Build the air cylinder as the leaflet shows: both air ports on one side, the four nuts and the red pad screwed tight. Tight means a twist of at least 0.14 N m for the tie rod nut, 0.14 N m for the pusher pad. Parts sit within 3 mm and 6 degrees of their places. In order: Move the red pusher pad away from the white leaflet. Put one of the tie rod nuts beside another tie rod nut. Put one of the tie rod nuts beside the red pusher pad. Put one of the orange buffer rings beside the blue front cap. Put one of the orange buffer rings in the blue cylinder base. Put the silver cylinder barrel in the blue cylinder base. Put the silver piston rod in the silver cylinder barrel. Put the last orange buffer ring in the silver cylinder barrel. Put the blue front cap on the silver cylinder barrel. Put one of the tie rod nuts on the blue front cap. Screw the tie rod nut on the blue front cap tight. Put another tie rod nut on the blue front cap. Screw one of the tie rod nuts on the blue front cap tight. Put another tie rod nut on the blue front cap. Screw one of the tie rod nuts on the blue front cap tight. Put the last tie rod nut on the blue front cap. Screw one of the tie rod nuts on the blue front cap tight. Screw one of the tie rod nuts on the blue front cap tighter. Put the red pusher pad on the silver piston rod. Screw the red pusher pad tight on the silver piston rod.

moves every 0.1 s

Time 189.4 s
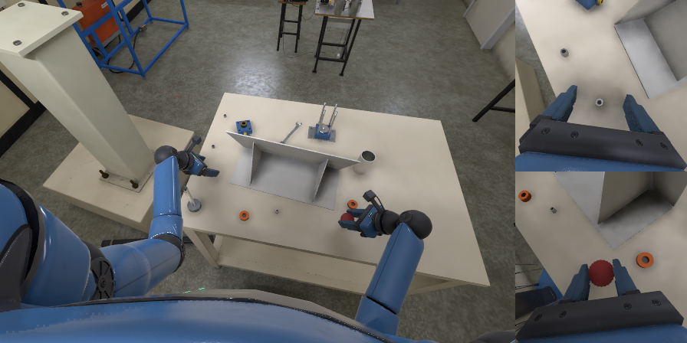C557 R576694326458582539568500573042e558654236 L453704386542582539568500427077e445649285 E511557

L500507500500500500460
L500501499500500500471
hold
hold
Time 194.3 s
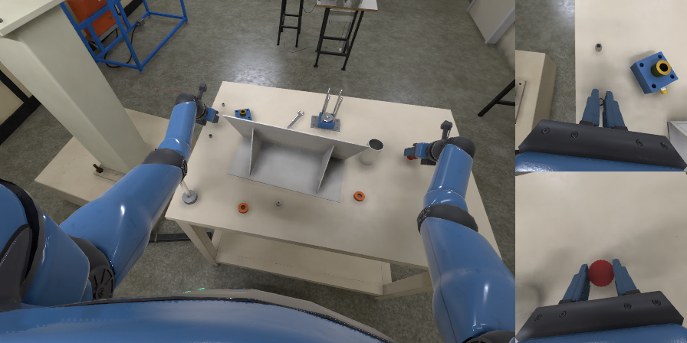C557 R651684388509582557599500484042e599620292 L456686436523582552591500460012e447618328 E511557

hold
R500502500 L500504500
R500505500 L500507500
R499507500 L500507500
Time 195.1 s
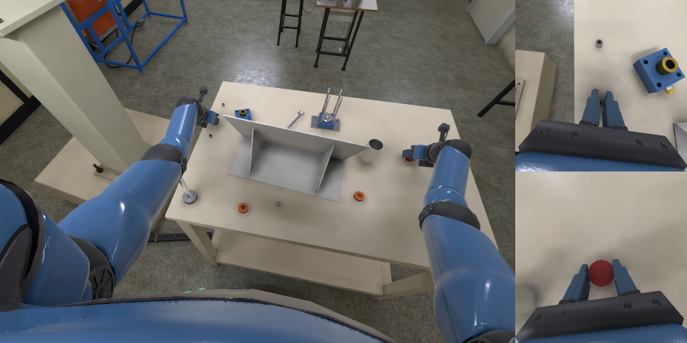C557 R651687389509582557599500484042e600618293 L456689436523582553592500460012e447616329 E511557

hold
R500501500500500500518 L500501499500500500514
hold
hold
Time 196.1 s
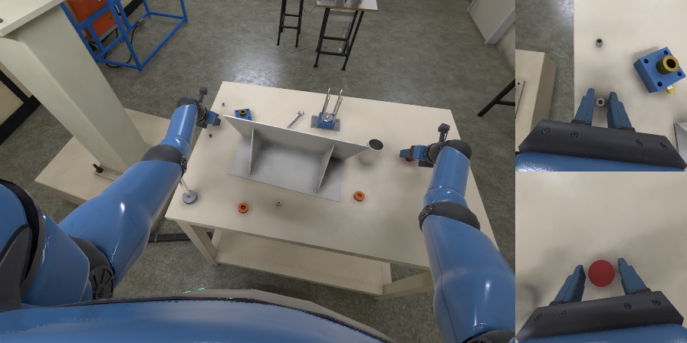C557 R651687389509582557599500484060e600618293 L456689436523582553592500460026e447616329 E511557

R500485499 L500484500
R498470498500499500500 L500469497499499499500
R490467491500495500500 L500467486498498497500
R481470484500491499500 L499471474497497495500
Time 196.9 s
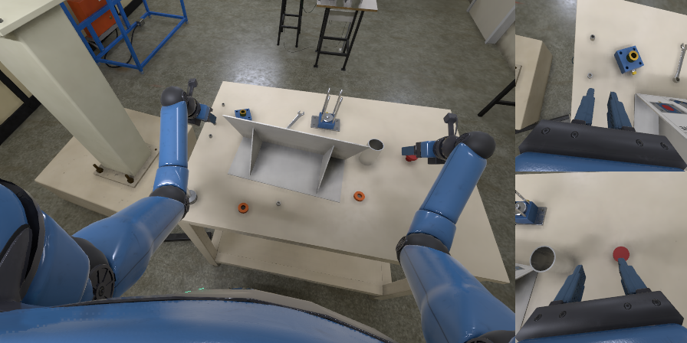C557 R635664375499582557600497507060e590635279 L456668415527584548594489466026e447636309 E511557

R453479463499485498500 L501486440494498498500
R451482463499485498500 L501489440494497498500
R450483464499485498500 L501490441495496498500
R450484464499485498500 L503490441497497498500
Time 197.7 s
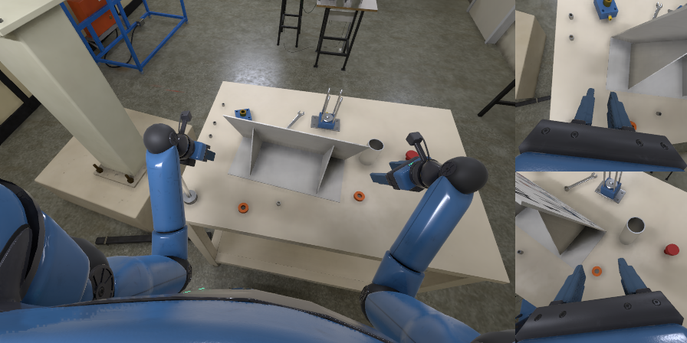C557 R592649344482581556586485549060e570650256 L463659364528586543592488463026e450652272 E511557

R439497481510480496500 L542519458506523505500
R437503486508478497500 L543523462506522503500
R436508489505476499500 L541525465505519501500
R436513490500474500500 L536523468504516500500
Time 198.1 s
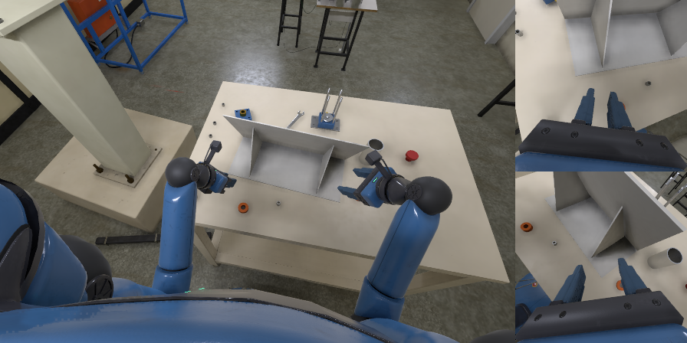C557 R564650337468576557565474571060e560653243 L481668347537584541576498436026e451654251 E511557

R438518490496473500500 L529520471503512500500
R440524493492473501500 L521515477502508499500
R442529498488475501500 L513510484501505499500
R446533504487478501500 L506505492500503499500
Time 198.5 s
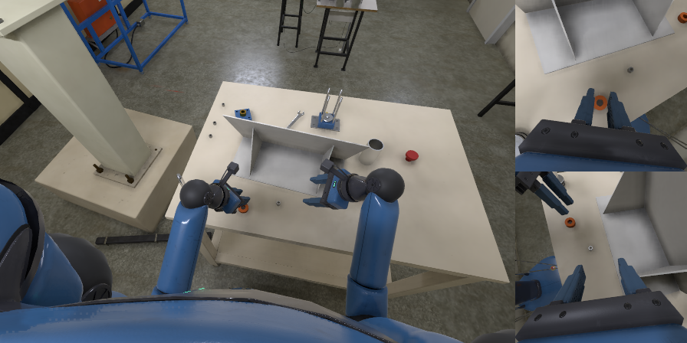C557 R538660334450581532532484593060e558653247 L491675336542582539567500426026e447652241 E511557

R451536508488482502500
R458534510490488503500
R467530510493492502500
R482525506497496501500
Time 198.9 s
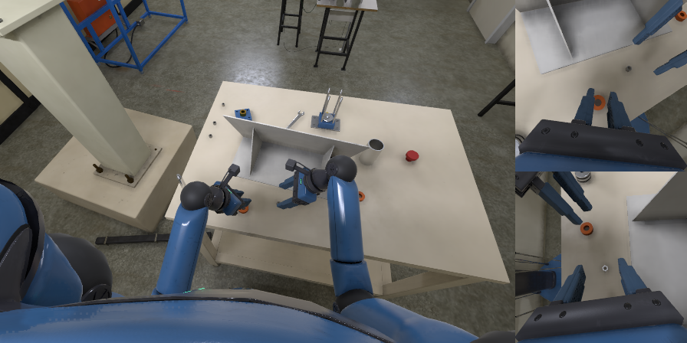C557 R519675337444582508513499599060e556651256 L491675335543582538566500425026e447652239 E511557

R494520502499499501500 L500500499
R498511500
hold
hold
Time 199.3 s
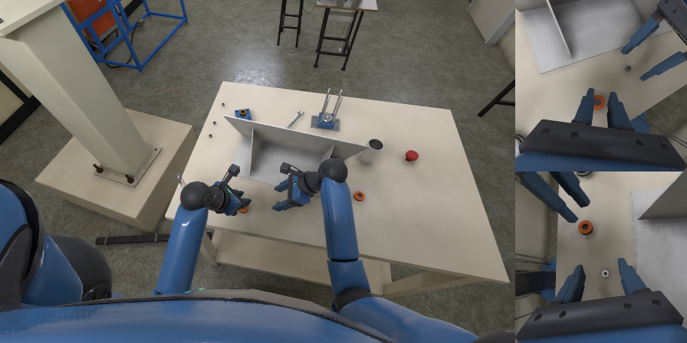C557 R517680338443582506512500599060e555651256 L491675336543582538566500425026e447652240 E511557

R500500501
hold
R500502501500500500474
R501512502
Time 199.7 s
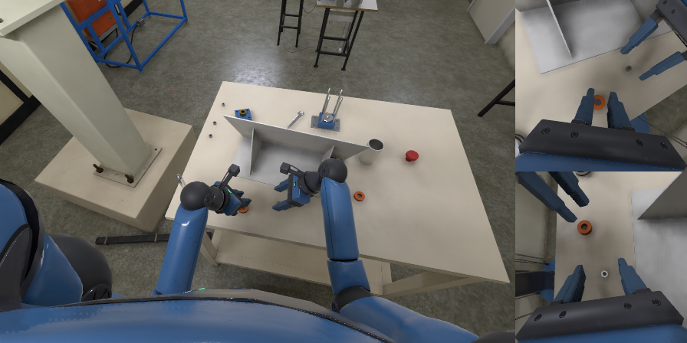C557 R517682338443582507512500599060e556651256 L491675335543582538566500425026e447652240 E511557

R501520503500501500500
R500519502
R500514501
R500507500
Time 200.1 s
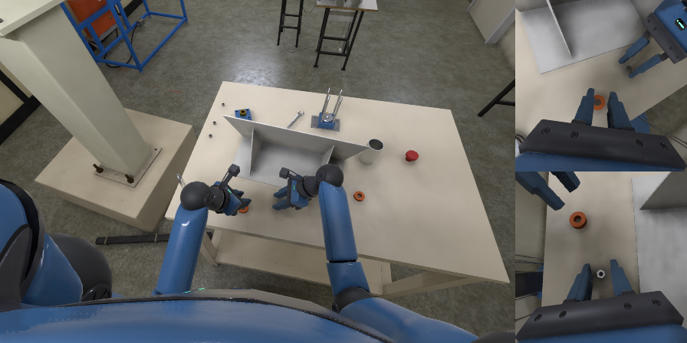C557 R518689339443582507512500599034e556651256 L491675335543582538566500425026e447652240 E511557

hold
hold
R500500499500500500466
hold
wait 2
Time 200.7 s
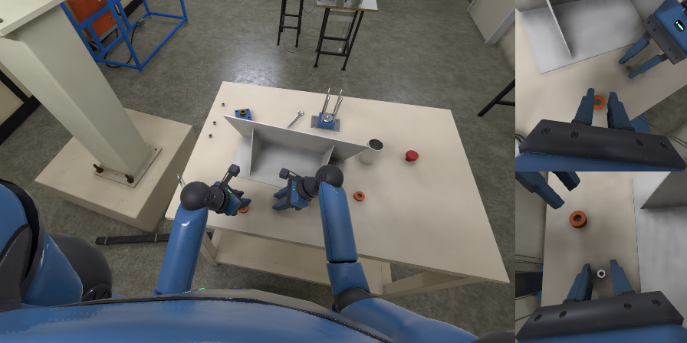C557 R518689339443582507513500599034e556651256 L491675335543582538566500425026e447652240 E511557

hold
hold
hold
hold
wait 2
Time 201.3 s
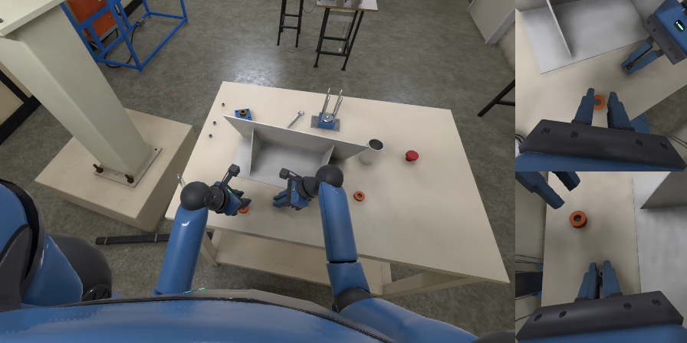C557 R518689339443582507513500599012e556651256 L491675335543582538566500425026e447652240 E511557

R500483500 L500509500500500500534
R505467500500503500500 L501517501
R525468500499516499500 L501513501
R547477500499528499500
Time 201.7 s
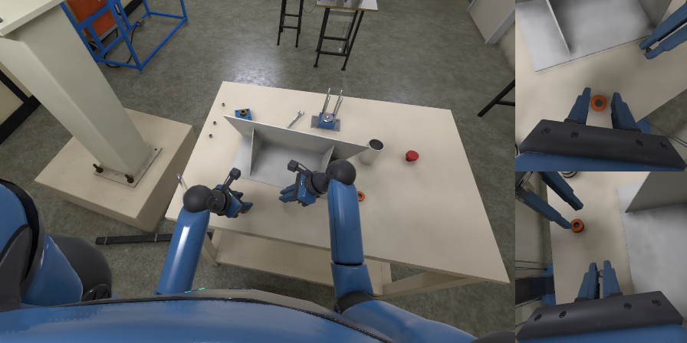C557 R525678339446582516529501596012e557652254 L492681336543582538566499425046e447652238 E511557

R560487498501531500500
R565496498503530499500
R566503500504526498500
R565508501505523497500
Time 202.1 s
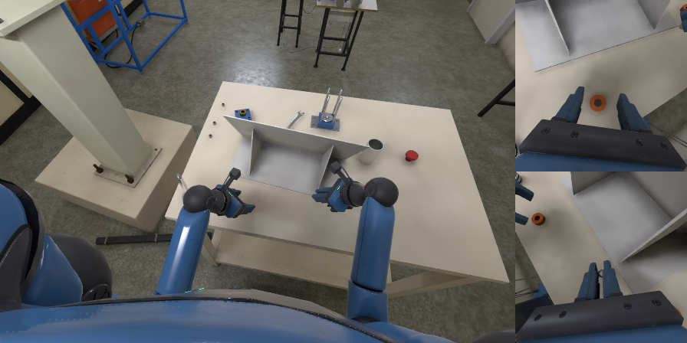C557 R553676339458581541566496575012e558653243 L491680336543582538566500425060e447652239 E511557

R565510501505522496500
R566508501504522495500
R566504505502523496500
R565501510500523498500
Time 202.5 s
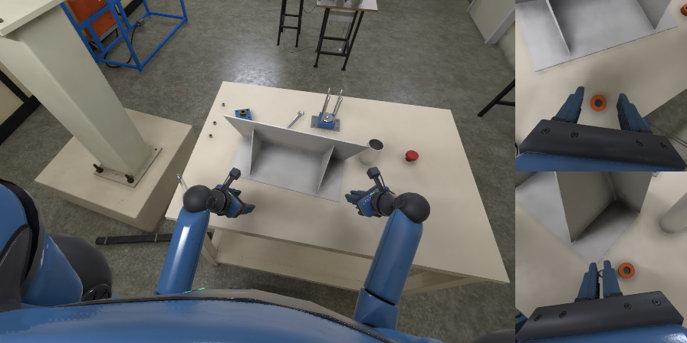C557 R579679340476581554584489553012e559654239 L491680336543582538566500425060e447652239 E511557

R563497520499521500500
R559495529499520502500
R553495537499517502500
R548495542499514502500
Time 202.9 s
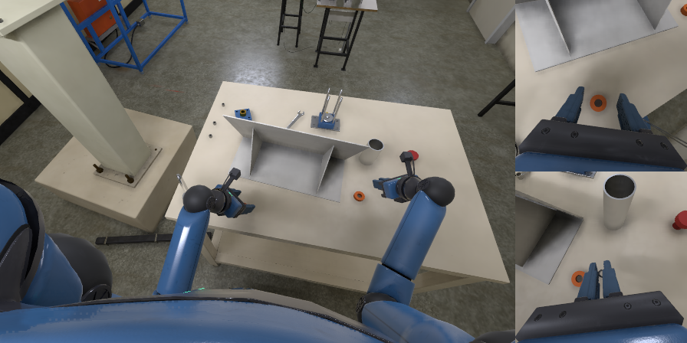C557 R607677354491581558597493524012e568651253 L491680336543582538566500425060e447652239 E511557

R545495546499513502500
R544496549499512502500
R541497550500511502500
R539498550500511502500
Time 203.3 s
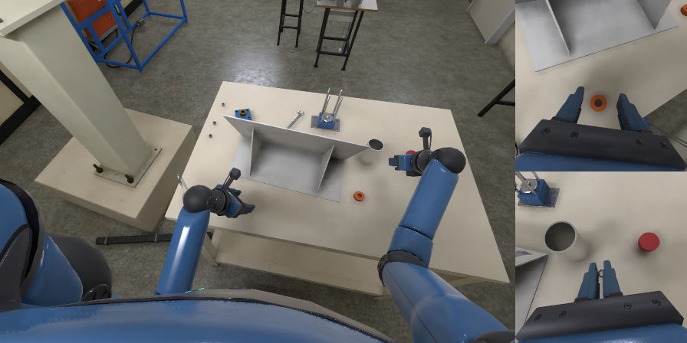C557 R625676376498582558600497507012e582642273 L491680336543582538566500425060e447652239 E511557

R534499546500511502500
R528499540500510502500
R520499530500508501500
R512498520500506500500
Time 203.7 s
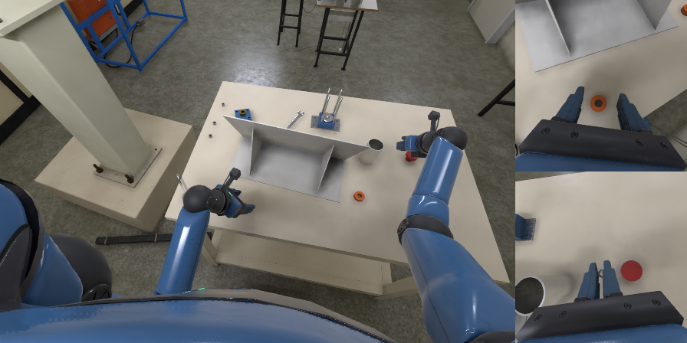C557 R636675391503582557600500494012e591627289 L491680336543582538566500425060e447652238 E511557

R506498510
hold
hold
R500500500
hold
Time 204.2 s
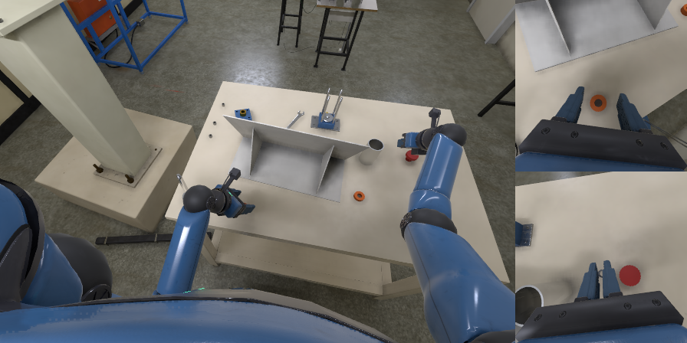C557 R638675393505582557600500492012e592625292 L491680336543582538566500425060e447652239 E511557

L499501500
L499511499
L498520498
L498520498
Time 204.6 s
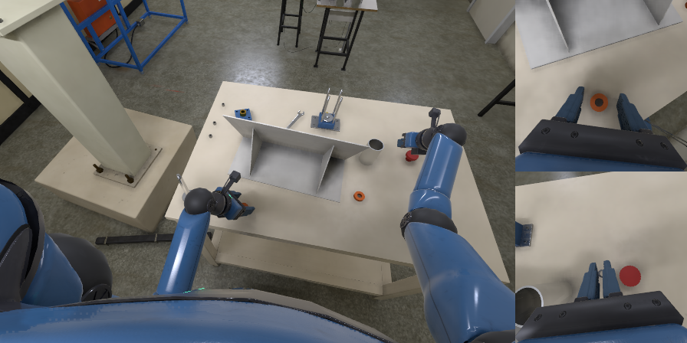C557 R637675393505582557600500492012e592624292 L491685336543582538566500425060e446652237 E511557

L499515499
L500508500
hold
hold
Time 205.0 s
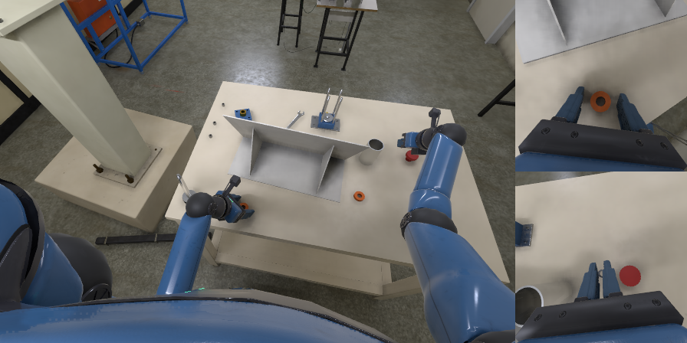C557 R637675393505582557600500492012e592624292 L491689335543582538566500425060e446652236 E511557

hold
L500500500500500500460
L500500500500500500460
L500499500500500500460
hold
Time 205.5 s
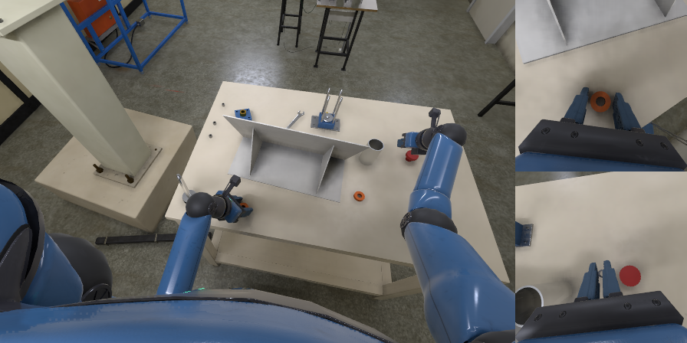C557 R637675393505582557600500492012e592624292 L491689336543582538566500425038e446652236 E511557

L500500500500500500460
L500500500500500500490
L500500500500500500490
L500500500500500500490
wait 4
R501509500500506500500 L499483500
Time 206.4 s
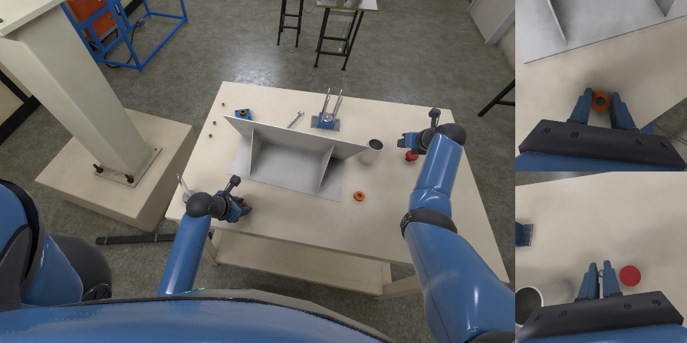C557 R638675393505582557600500491012e592624292 L491688335543582538566499425035e446652237 E511557

R501518499500511500500 L496465504500499500500
R500520499500509500500 L486457516499493499500
R500518500500505500500 L475456528497485498500
R500516501 L467460536496480497500
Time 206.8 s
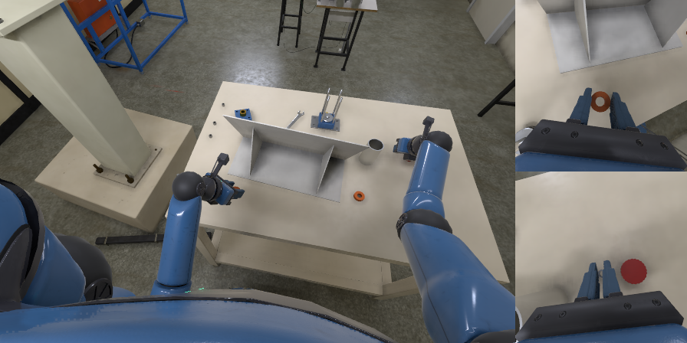C557 R638684393512582556598500479012e591625292 L483669344539582542577496436035e449653245 E511557

R500513501501501500500 L462465542496478496500
R500507500 L460473546496477495500
L460481550496478495500
L463490553497482496500
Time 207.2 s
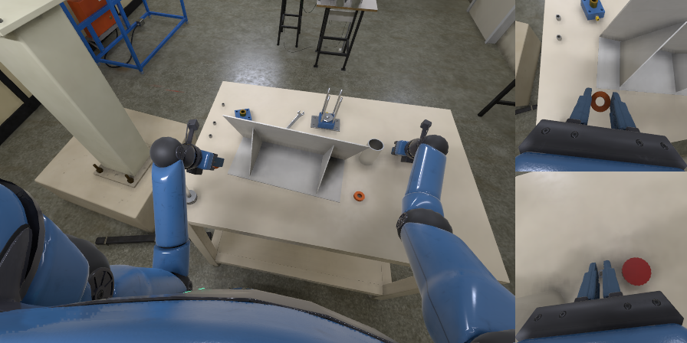C557 R638687393512582556598500479012e591625292 L466659365531582548593486465035e451653266 E511557

L466496556499487498500
L473502559501495502500
L482506561502502505500
L493508562503508507500
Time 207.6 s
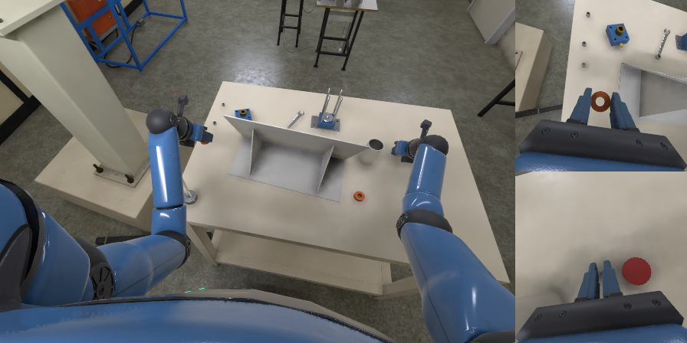C557 R638687393512582556598500479012e591625292 L456660388526583550595488470035e448648288 E511557

L502510563503511507500
L509515561503510506500
L515520557503508504500
L519527550503505502500
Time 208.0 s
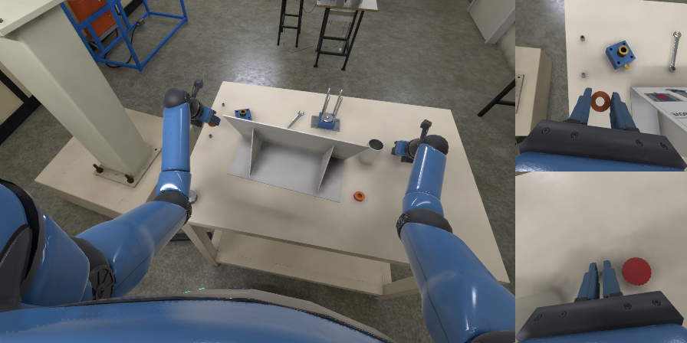C557 R638687393512582556598500479012e591625292 L461668418527583549589497455035e448637309 E511557

L521533542503503502500
L517535528
L512533514502500501500
L506527505
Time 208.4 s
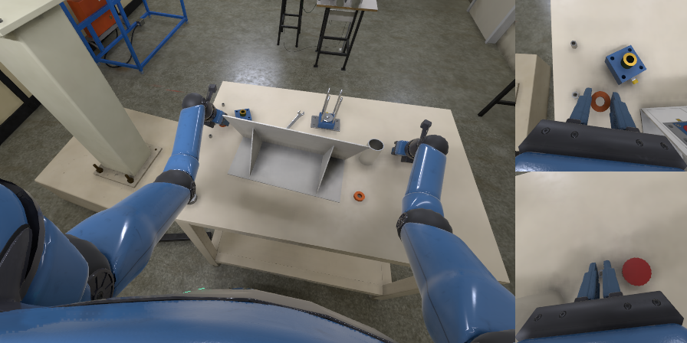C557 R638687393512582556598500479012e590625292 L467683428527582550589500454035e451628319 E511557

L502520500
L501510499
hold
L500501499
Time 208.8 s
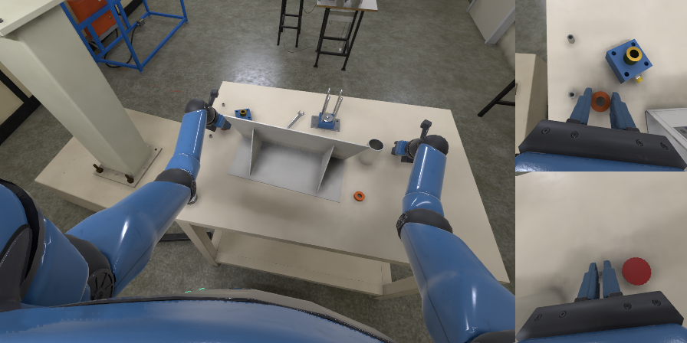C557 R638687393512582556598500479012e591625292 L467687429526582551589500454035e451628320 E511557

hold
L500500500
hold
R500502500 L500502500
R500507500 L500507499
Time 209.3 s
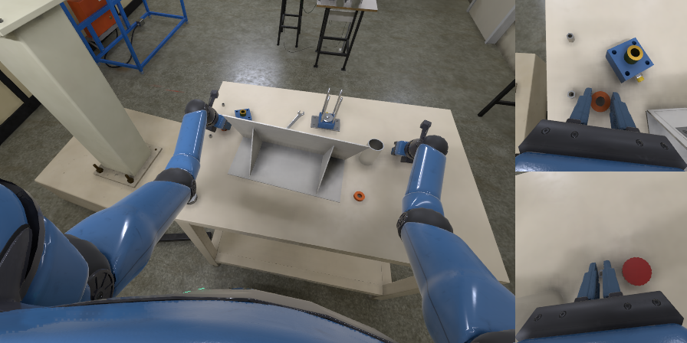C557 R638688393512582556598500479012e591625292 L467688429526582551589500454035e451627320 E511557

R500507500 L500508499
hold
hold
R500500500499500500514 L500502500500500500517
hold
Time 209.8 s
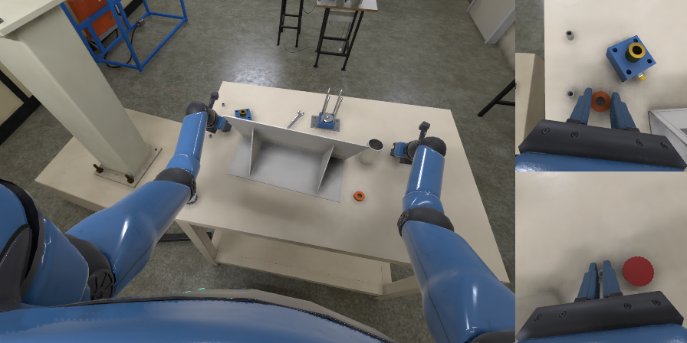C557 R638689393512582556598500479012e591624293 L467689429527582551589500454035e451627320 E511557

hold
hold
hold
hold
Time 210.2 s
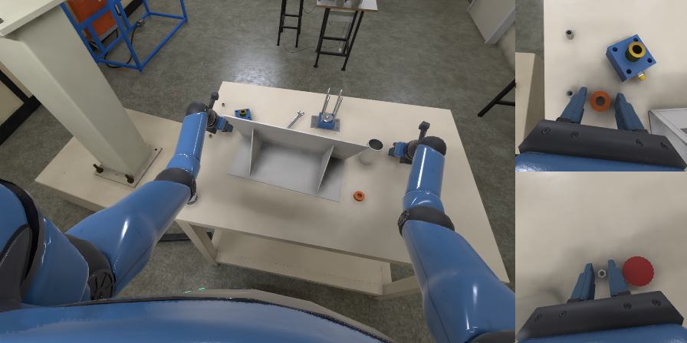C557 R638689393512582556598500479026e591624293 L467689429526582551589500454052e451627320 E511557

hold
hold
R500498500 L500499500
R500493500e499494499 L500493500e500493500
R500486500e499485499 L500485500e500484501
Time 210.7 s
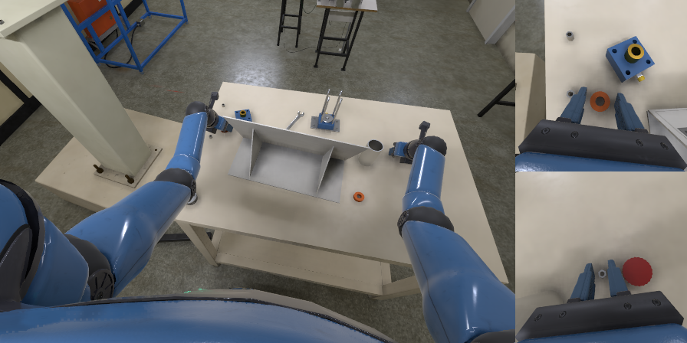C557 R638689393512582556598500479026e591625292 L467689428526582551589500454052e451628319 E511557

R500478500e499481499 L500478500e500480500
R499474499e499483498 L500475499e500481499
R500477499e499483498 L500477499e500481499
R500481499e500481499 L500480499e500481500
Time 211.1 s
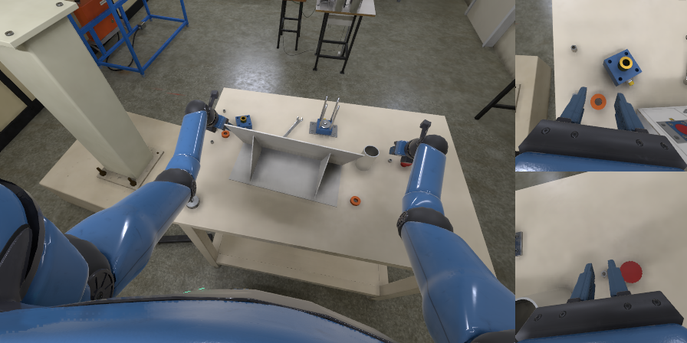C557 R638687393512582556598500479026e591626293 L467688429527582551589500454052e451629320 E511557

R500481500e500481499 L500480500e500480500
R500481500e500481500 L500481501e500480500
R500481500e500481500 L499481500e500481500
R500480500e500481500 L500480499e500481500
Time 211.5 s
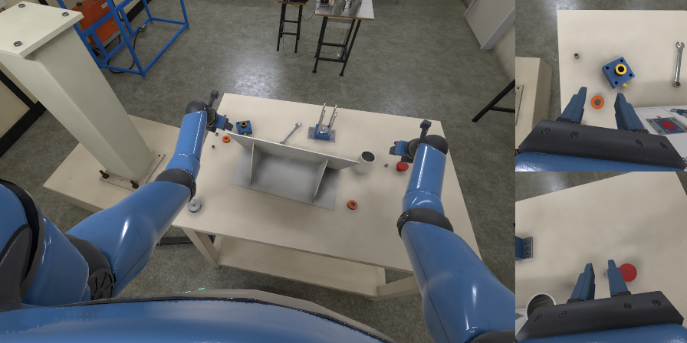C557 R638687393512582556598500479026e591626292 L467688428527582551589500454052e451629319 E511557

R500481500e500481500 L500481499e500480500
R500484499e500481500 L500484500e500480501
R500490500e500483501 L500490500e500482502
R500497500e500491501 Le500491501
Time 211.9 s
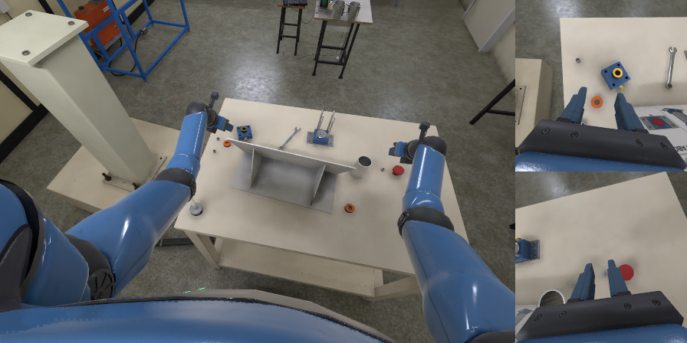C557 R638689393512582556598500479026e591624293 L467689429527582551589500454052e451627320 E511557

hold
hold
R500499500
hold
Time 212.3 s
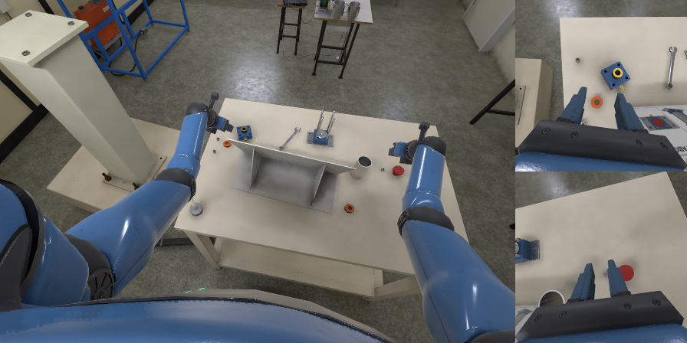C557 R638689393512582556598500479026e591624293 L467690428527582551589500454052e451627320 E511557

R495498494503499501534 L497497493500501500500
R486496483507498504500 L492494480499504499500
R477494472510496506500 L488491466498506498500
R469491463513493506500 L485488457499507498500
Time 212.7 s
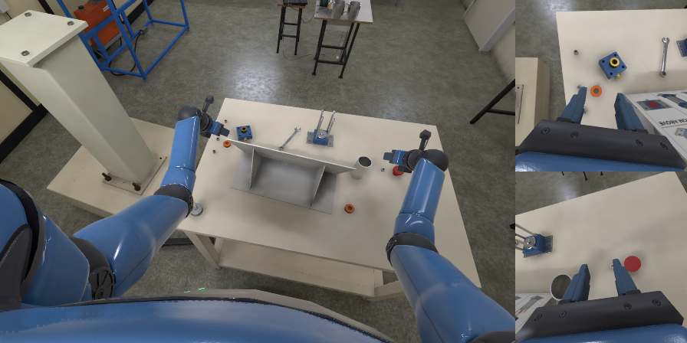C557 R630688384504576565598508484050e586635281 L463687418531582548586498448052e449634312 E511557

R463491458514491506500 L484486451499508498500
R458494457514491504500 L485485447499509499500
R456499457514492502500 L485484445499509499500
R455509458513494502500 L486485445499508499500
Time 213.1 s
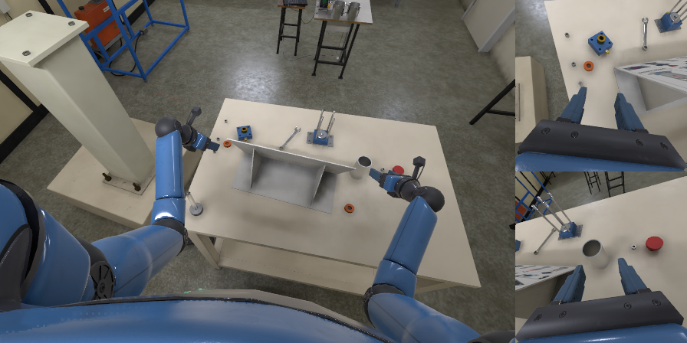C557 R612686365492561579599515499060e572650257 L456680395538582543578496438052e446645294 E511557

R456516460512496501500 L486485446500507500500
R457523461510498498500 L485486445500506500500
R461527464509498495500 L485486445500506500500
R472526473508496492500 L485485445500505500500
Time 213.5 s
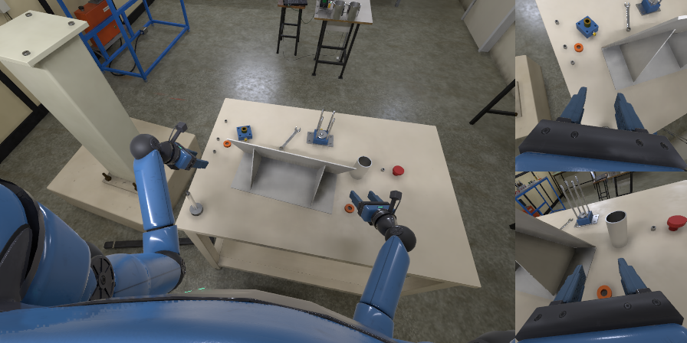C557 R595697349491549587599510505060e557654235 L450673370541582540572497431052e446651276 E511557

R485524483505496489500 L485485446500504501500
R494522493503498492500 L488487452501503501500
R498520499501499497500 L491490460501503501500
R500511501 L494493470500503501500
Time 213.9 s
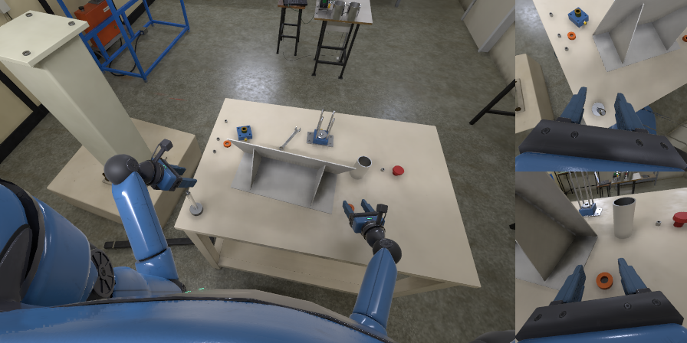C557 R592705346493546588600500508060e554654231 L445668352542581540570500428052e449654262 E511557

R500503500 L496495480500502501500
L498497490
hold
hold
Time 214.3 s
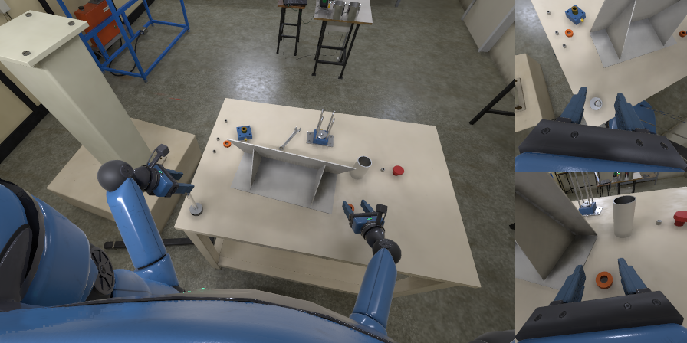C557 R592706346493547588600500508060e554654231 L444667346542582540569501427052e450654258 E511557

hold
R500510502
R500520503 L500500500
R500519502
